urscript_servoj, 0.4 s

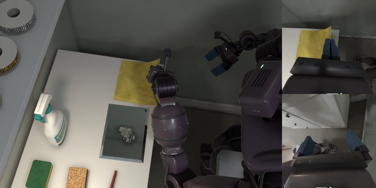R joints -36 25 33 144 -96 46 -26, 320 -388 792, 67 38 -64, 23 -92 -31, 94. L joints 66 -3 -40 104 28 -77 154, 545 -266 870, 19 -76 -62, -95 0 -30, 2. Torso joints 108. Camera 544 427 1924, 4 -48 -88, -99 -15 3
servoj([-0.6210, 0.4446, 0.5731, 2.5092, -1.6699, 0.8026, -0.4606]) # right
rq_move(0) # right
servoj([1.1592, -0.0506, -0.7027, 1.8071, 0.4923, -1.3405, 2.6803]) # left
rq_move(250) # left
set_torso([0.108])

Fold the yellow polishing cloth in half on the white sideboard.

servoj([1.2947, -0.1441, -0.5454, 1.6597, 0.6401, -1.6039, 2.7864]) # left
rq_move(255) # left
